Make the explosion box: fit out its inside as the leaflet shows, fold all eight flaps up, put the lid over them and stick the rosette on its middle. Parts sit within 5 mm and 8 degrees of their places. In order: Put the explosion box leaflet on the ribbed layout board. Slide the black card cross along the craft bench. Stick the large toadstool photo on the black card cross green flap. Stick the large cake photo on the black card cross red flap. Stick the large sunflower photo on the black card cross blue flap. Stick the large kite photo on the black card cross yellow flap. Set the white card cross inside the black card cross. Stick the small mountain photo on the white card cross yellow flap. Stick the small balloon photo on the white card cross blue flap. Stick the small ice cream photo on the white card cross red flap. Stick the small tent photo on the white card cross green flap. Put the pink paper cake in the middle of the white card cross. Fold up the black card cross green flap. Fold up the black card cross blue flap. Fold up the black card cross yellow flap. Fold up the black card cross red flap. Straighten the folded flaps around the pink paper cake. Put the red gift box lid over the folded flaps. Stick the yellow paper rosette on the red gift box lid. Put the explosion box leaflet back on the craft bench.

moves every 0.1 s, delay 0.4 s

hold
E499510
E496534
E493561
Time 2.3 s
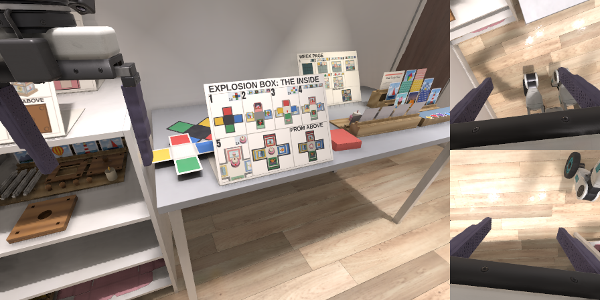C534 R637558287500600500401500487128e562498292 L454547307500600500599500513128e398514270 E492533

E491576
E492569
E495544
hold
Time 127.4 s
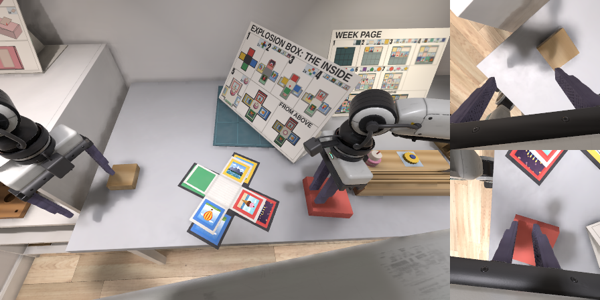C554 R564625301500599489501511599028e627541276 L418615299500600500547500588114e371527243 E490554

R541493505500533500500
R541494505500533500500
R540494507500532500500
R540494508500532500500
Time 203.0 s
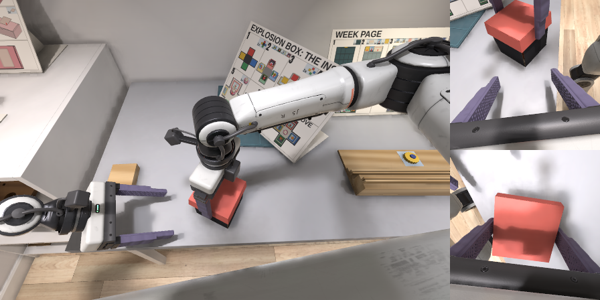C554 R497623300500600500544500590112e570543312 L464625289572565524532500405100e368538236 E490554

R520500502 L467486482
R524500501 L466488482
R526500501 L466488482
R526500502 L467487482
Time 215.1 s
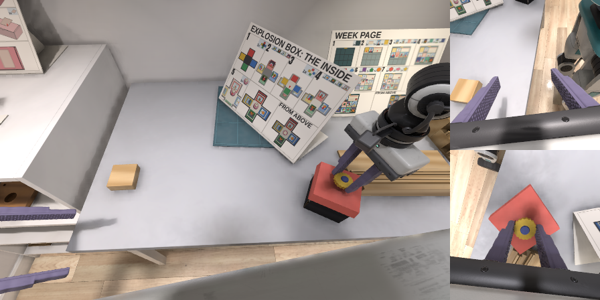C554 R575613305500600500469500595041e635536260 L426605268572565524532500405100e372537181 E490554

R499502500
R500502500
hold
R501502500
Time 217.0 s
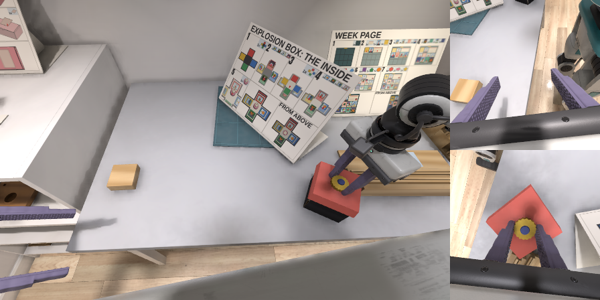C554 R575616305500600500469500595041e634536261 L426605269572565524532500405100e372537181 E490554

R500500500500500500519
hold
hold
hold
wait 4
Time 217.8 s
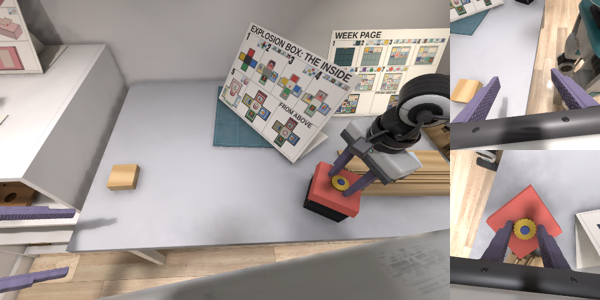C554 R575616305500600500469500595059e634536261 L426605269572565524532500405100e372537181 E490554

R500494500
R500487500500501500500
R500472502497506502500
R499459504494512504482
R499451514491518507500
R498450524490522510500
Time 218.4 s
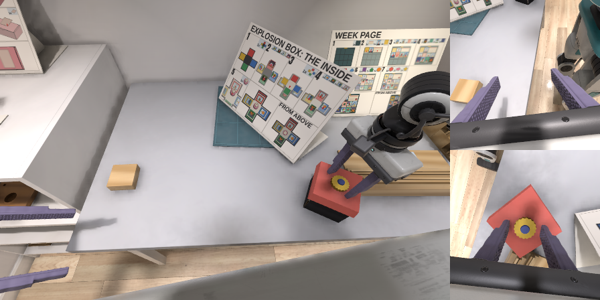C554 R575614305500600500469500595060e634536261 L425605269572565524532500405100e372537181 E490554

R498454535490523511500
R499459542491523512500
R498464547492523513500
R498468551493523513500e486492525
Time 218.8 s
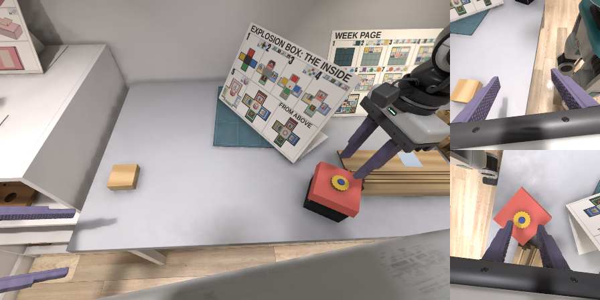C554 R574596309491599491489508599042e634534262 L426605269572565524532500405100e372537181 E490554

R498471554495523513500e485491525
R497473557497524513500
R497477560498524514500
R497480562499524514500
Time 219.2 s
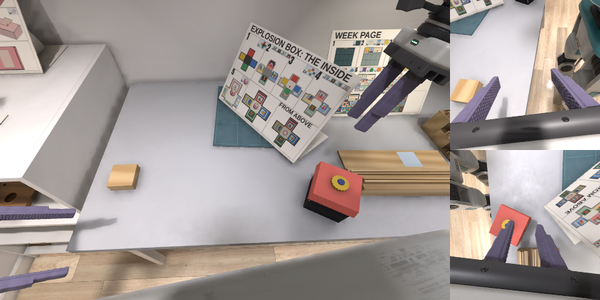C554 R573579328468594485520522595042e630532271 L426605269572565524532500405100e372537181 E490554

R496484563501524514500
R495488564502524514500
R493493566503524514500
R491500565504523513500
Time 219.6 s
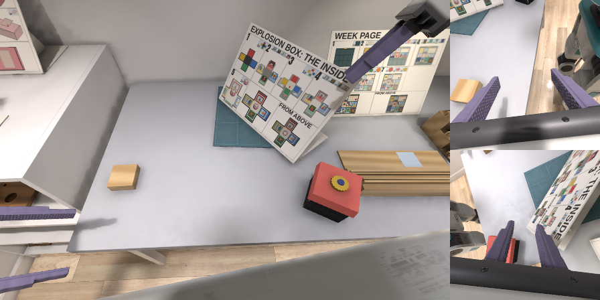C554 R572568353446584495546535582042e622529283 L426605269572565524532500405100e372537181 E490554

R488511551505520511500
R485521533505516508500
R487520517504510504500
R490515507502504501500
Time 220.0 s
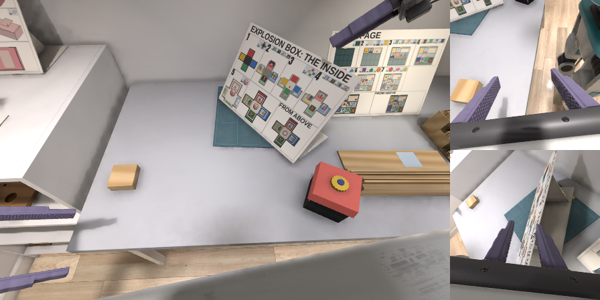C554 R569563380431570518563546563042e612530294 L426605269572565524532500405100e372537181 E490554

R494508502
hold
hold
hold
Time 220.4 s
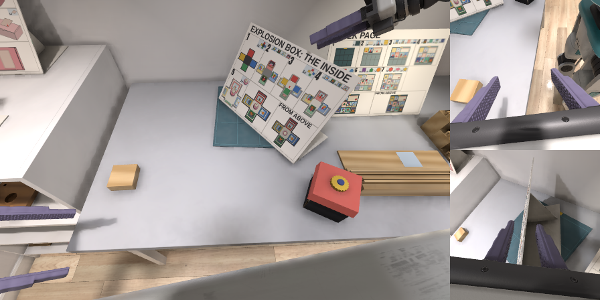C554 R563570393429562534569550553042e610536295 L425605269572565524532500405100e372537181 E490554

hold
hold
R500501500
hold
hold
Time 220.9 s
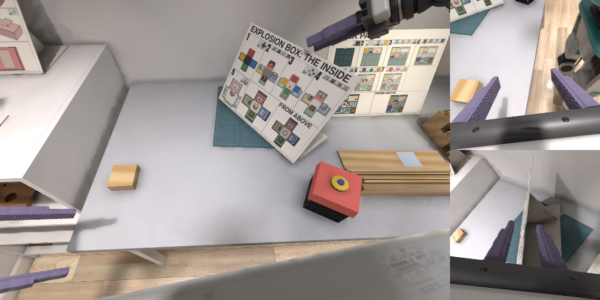C554 R563571393429562535569550553042e611537295 L426605269572565524532500405100e372537181 E490554

hold
R496504503
R491508507500499500500
R487511509
R485511509
R486511508
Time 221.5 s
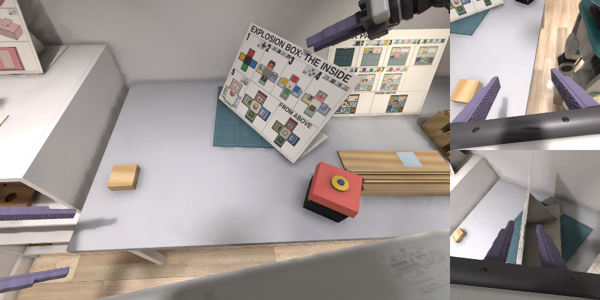C554 R562572393429562535569549553042e611537295 L426605269572565524532500405100e372537181 E490554

R488510506500500500500
R491508505
R494505504
R496503502
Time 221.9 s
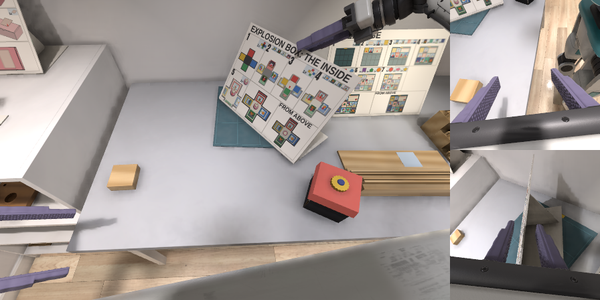C554 R557576397429562534568550553042e606538298 L426605269572565524532500405100e372537181 E490554

hold
hold
R500500500500500500460
R500500500500500500460
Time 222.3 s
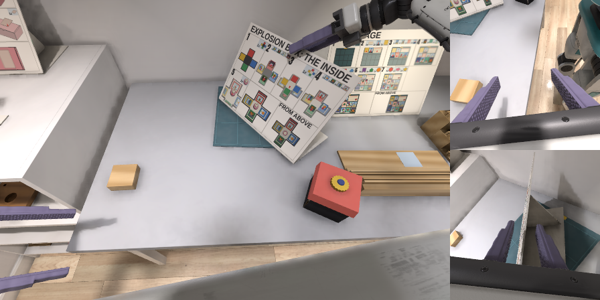C554 R553579399429562534568550554042e603540301 L426605269572565524532500405100e372537181 E490554

R500500500500500500460
hold
R501500500500500500480
hold
hold
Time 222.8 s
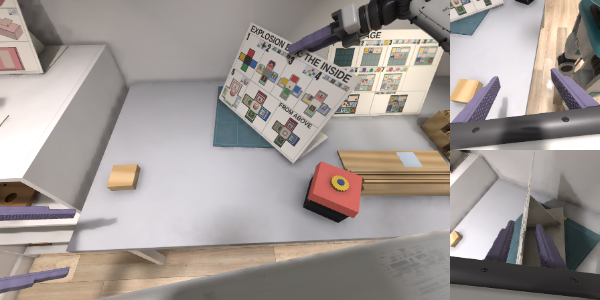C554 R553579399429562534568550553030e602540301 L426605269572565524532500405100e372537181 E490554

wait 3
R499495501
R498491502500499500500
R494488502500498500500
R491488500500498501500
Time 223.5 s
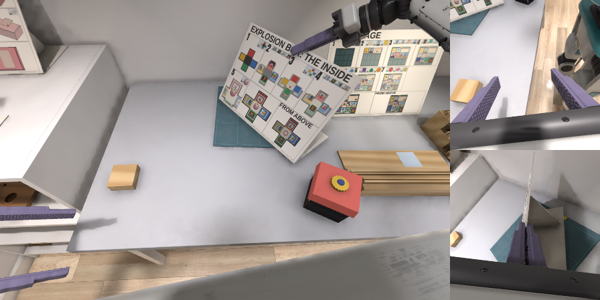C554 R553579399429562534568550553003e602540301 L426605269572565524532500405100e372537181 E490554

R489491498500497501500
R485493496500495501500
R478495493500492501500
R473496490500490501500
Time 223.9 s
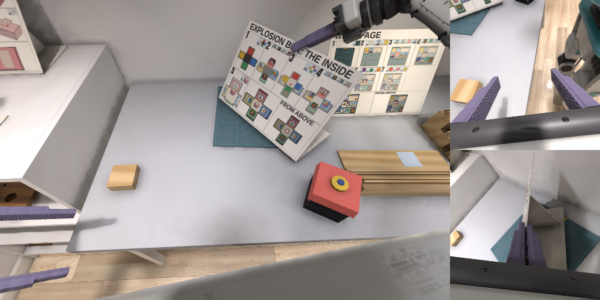C554 R552577399429562532568549554003e600538302 L425605269572565524532500405100e372537181 E490554

R469497486500489501500
R468497483500488501500
R467497481500487501500
R465498480500487501500e487497506
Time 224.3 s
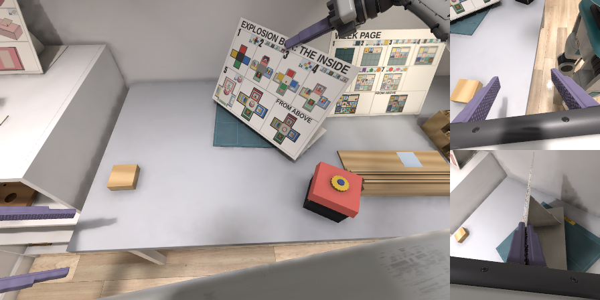C554 R545574398426562527563549560003e596537304 L425605269572565524532500405100e372537181 E490554

R464499477500487501500
R465499473499486500500
R464499468499485500500
R464500464500485500500
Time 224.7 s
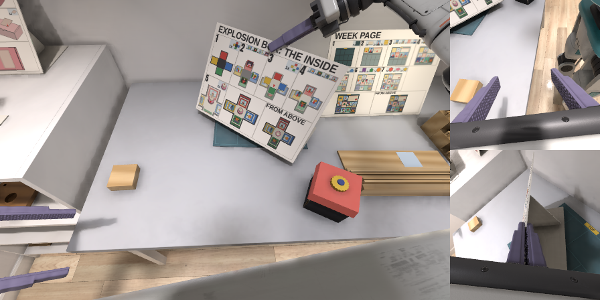C554 R532573391422562513551550570003e590537307 L425605269572565524532500405100e372537181 E490554

R466500461500485501500
R470498459499486501500
R473498457499488501500
R476498455500489501500
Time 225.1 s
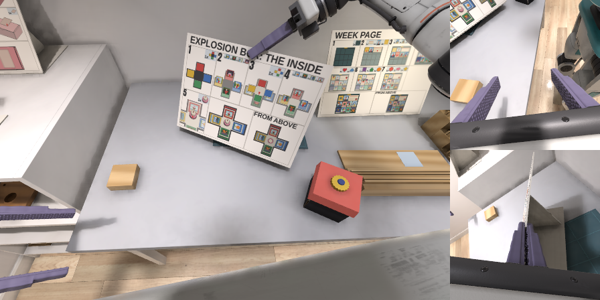C554 R516573379422562496535550579003e586536309 L426605269572565524532500405100e372537181 E490554

R479500453499489501500
R480502452499490500500
R485504453499492500500e511501496
R491503456499493500500
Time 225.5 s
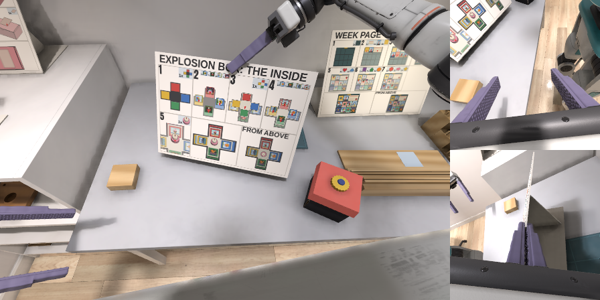C554 R502573361424562481518549585003e588538308 L426605269572565524532500405100e372537181 E490554

R496502460499494500500
R498503464499495500500
R499503468499496500500
R499502471499497500500
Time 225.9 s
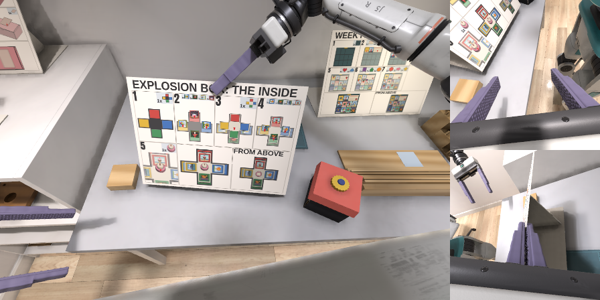C554 R493574341427562470506549587003e593539306 L426605269572565524532500405100e372537181 E490554

R500503473499498500500
R500504475499498500500
R500502485
R500500495
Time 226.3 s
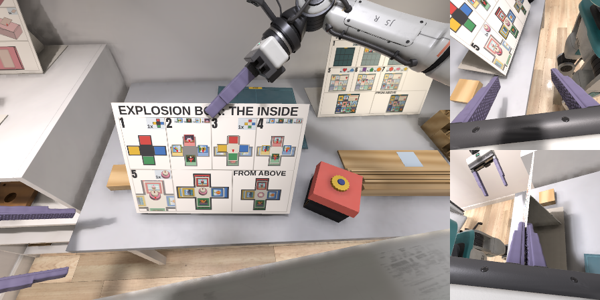C554 R492575325430562465500549587003e599540303 L426605269572565524532500405100e372537181 E490554

hold
hold
R500502500
R500506500
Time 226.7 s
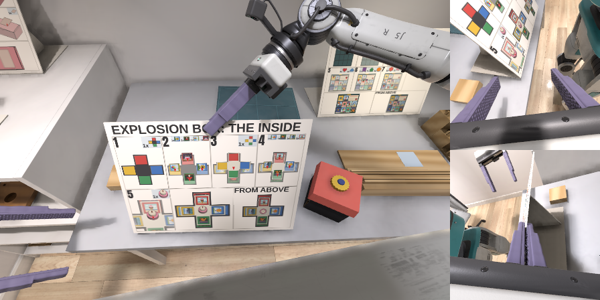C554 R492577315431562463498549587003e602541301 L425605269572565524532500405100e372537181 E490554

R500508500
R500507500
R500505500499500500500
R500504499500500500537
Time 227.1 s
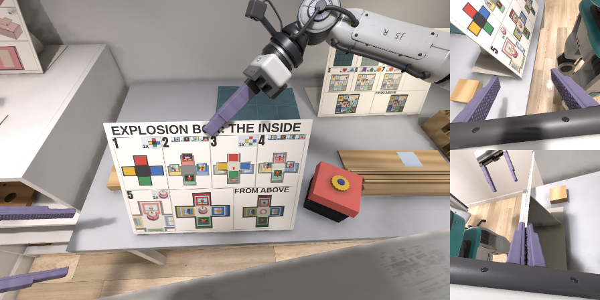C554 R492577315431562463498549587003e602541301 L426605269572565524532500405100e372537181 E490554

R500502499500500500500
hold
hold
hold
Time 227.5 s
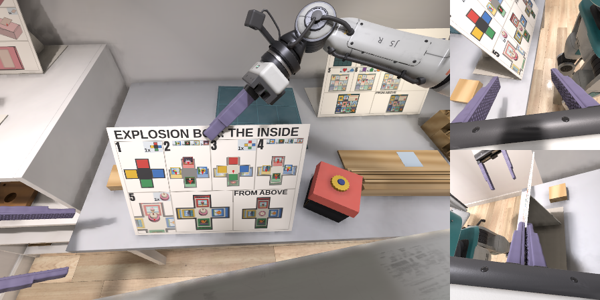C554 R492580315431562463498549587003e602543300 L426605269572565524532500405100e372537181 E490554

hold
hold
hold
R504493504
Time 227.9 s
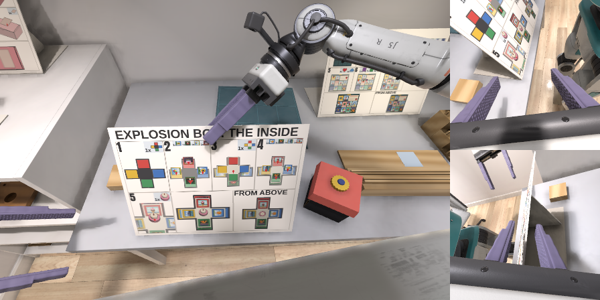C554 R492581315431562463498550587040e602543300 L426605269572565524532500405100e372537181 E490554

R509486509
R513479513
R516475516
R520467520e502482500
R523463522e500481501
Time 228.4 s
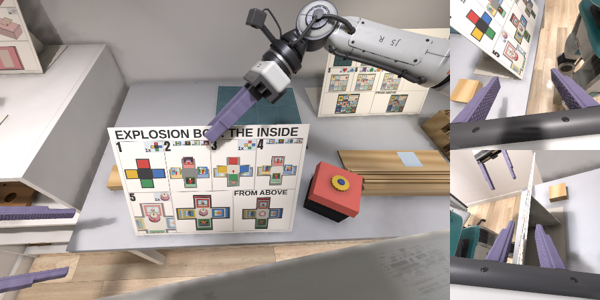C554 R493579316431562463498549587040e603543300 L426605269572565524532500405100e372537181 E490554

R521467519
R515477513
R507488506
hold
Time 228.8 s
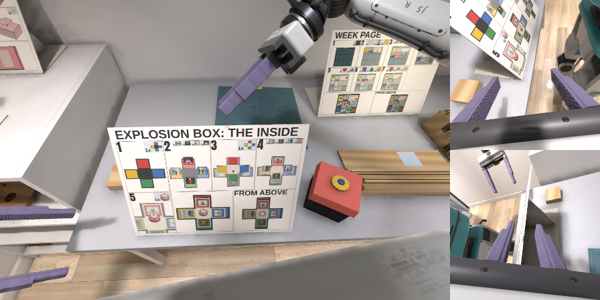C554 R501566324431562463498549587040e604538300 L426605269572565524532500405100e372537181 E490554

hold
hold
hold
hold
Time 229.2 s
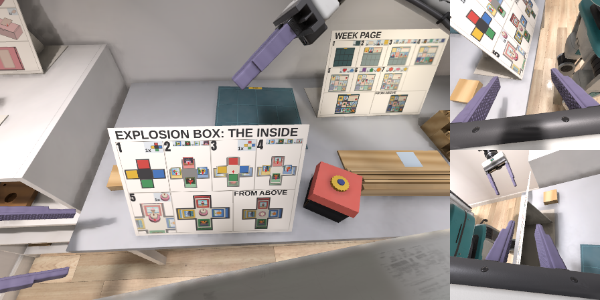C554 R506558328431562463498549587040e603534300 L425605269572565524532500405100e372537181 E490554

hold
hold
hold
hold
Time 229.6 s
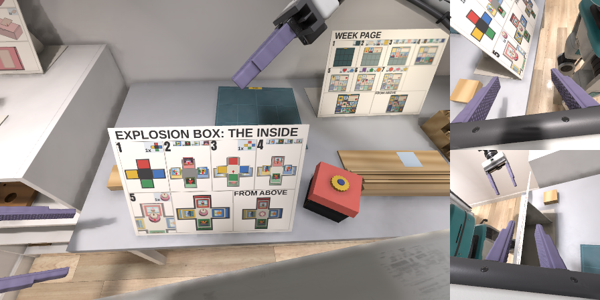C554 R506558328431562463498549587040e603533300 L426605269572565524532500405100e372537181 E490554

hold
hold
hold
hold
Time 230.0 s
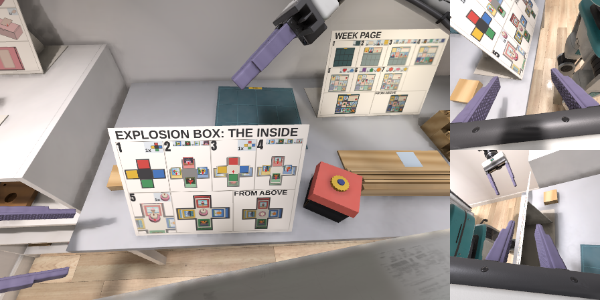C554 R506558328431562463498549587040e603533300 L426605269572565524532500405100e372537181 E490554

done
